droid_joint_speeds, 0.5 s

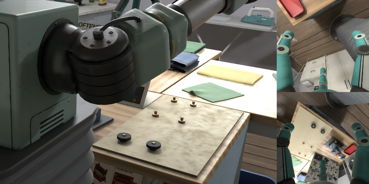R joints 115 28 -85 101 -110 127 121, 435 -118 1230, 0 1 -100, 0 100 1, 142, tips 0 -82 147, 71 41 147, -71 41 147. L joints 112 59 -84 125 -113 130 -68, 355 265 1180, 0 1 -100, 0 -100 -1, 142, tips 0 82 147, 71 -41 147, -71 -41 147. Torso joints 430. Base. Camera -527 -508 1429, 88 34 -33, 38 -92 7

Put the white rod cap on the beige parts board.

[0.01, 0.05, 0.02, 0.06, 0.01, 0.00, 0.02, 0.00, 0.000, 0.000, 0.000, 0.000, 0.000, 0.000, 0.000, 0.000, 0.000, 0.01, -0.02, 0.03, 0.04, 0.02, 0.01, 0.06, 0.00, 0.000, 0.000, 0.000, 0.000, 0.000, 0.000, 0.000, 0.000, 0.000, 0.000, 0.121, 0.211, 0.289]
